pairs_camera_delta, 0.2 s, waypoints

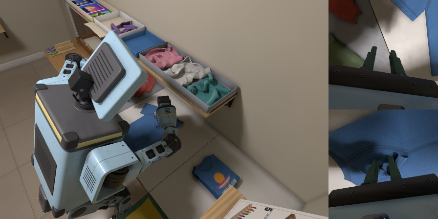R -12 88 1312, -4 66 75, -83 40 -39, 24. L -264 -80 1357, 4 61 79, 9 79 -61, 32. Base. Camera 1831, 3 -66 -75

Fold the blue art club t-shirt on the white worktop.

R: position x=-11 y=-10 z=+8 rotation rx=+0.0 ry=+0.1 rz=-0.1 | L: position x=+0 y=+0 z=+0 | base forward=+0 left=+0 turn_left=+0.0
